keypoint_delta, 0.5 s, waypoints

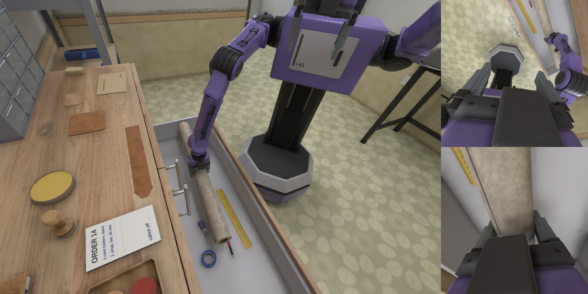R -63 802 589, 0 100 0, -94 0 -34, 71. L 234 170 508, 0 100 0, -93 0 37, 94. Camera 899, 4 72 69, 100 -5 0

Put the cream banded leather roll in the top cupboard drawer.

R500530499491501497509501504 L501500501501499499500499499
